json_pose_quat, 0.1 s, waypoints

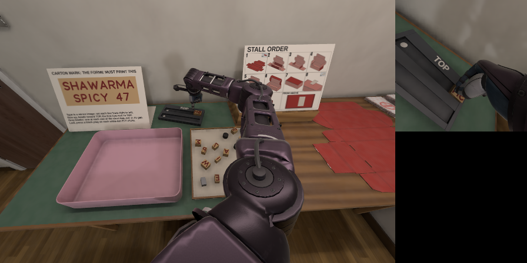R 501 -488 66, -12 18 -98, 54 -82 -21, 0, tips 12 33 104, 14 46 105, 6 37 56, -8 34 50, -18 34 45. Base. Head -49 49. Camera 103 -62 524, 43 -50 -75, -76 -65 0
{"arm": {"position": [0.501, -0.488, 0.066], "rotation": [0.102, -0.952, -0.286, 0.031], "gripper": 0.000, "thumb": [0.012, 0.033, 0.104], "index": [0.014, 0.046, 0.105], "middle": [0.006, 0.037, 0.056], "ring": [-0.008, 0.034, 0.050], "little": [-0.018, 0.034, 0.045]}, "base": [0.000, 0.000, 0.000], "head": [-0.860, 0.849]}

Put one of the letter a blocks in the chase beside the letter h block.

{"arm": {"position": [0.445, -0.495, 0.067], "rotation": [0.079, -0.893, -0.441, 0.040], "gripper": 0.024, "thumb": [0.012, 0.015, 0.105], "index": [0.013, 0.065, 0.106], "middle": [0.006, 0.037, 0.062], "ring": [-0.008, 0.033, 0.055], "little": [-0.018, 0.033, 0.049]}, "head": [-0.858, 0.849]}
